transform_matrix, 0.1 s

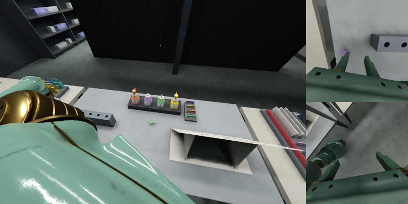R 199 -583 439, 0 0 -100, 0 -100 0, 110. L 38 707 123, 0 -2 -100, 31 -95 2, 45. Base. Head 39 49. Camera 106 50 636, 51 42 -75, 63 -77 0
right matrix: 1.000 0.000 -0.002 0.199 0.000 -1.000 -0.001 -0.583 -0.002 0.001 -1.000 0.439; gripper: 0.110
left matrix: 0.950 0.313 0.004 0.038 0.313 -0.950 -0.019 0.707 -0.002 0.019 -1.000 0.123; gripper: 0.045
base: 0.000 0.000 0.000
head: 0.686 0.851

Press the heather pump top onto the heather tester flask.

right matrix: 1.000 0.000 -0.003 0.200 0.000 -1.000 -0.001 -0.583 -0.003 0.001 -1.000 0.439
left matrix: 0.947 0.320 -0.001 0.002 0.320 -0.947 -0.013 0.729 -0.005 0.012 -1.000 0.110
head: 0.685 0.850
